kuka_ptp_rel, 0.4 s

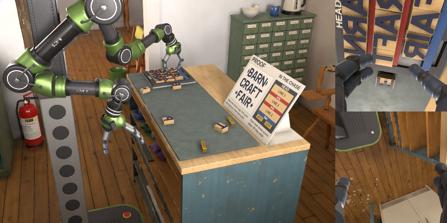R joints 10 -58 142 -1 -107 -3, 108 -225 96, 27 -3 -96, 96 -11 27, 126, tips 0 -75 146, 12 74 147, -12 74 147. L joints 34 16 88 17 -71 150, 534 502 104, -6 1 -100, 99 10 -6, 55, tips 0 36 145, 12 -36 147, -12 -35 147. Torso joints 755. Base. Camera -68 -1429 876, 25 85 -47, 96 -29 -1

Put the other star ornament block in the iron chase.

R: PTP_REL {A1 -0.27, A2 0.05, A3 -0.01, A4 0.11, A5 -0.05, A6 0.28}
L: PTP_REL {A1 2.34, A2 -15.01, A3 17.35, A4 -1.94, A5 0.70, A6 4.55}
L: GRIP(54.9)
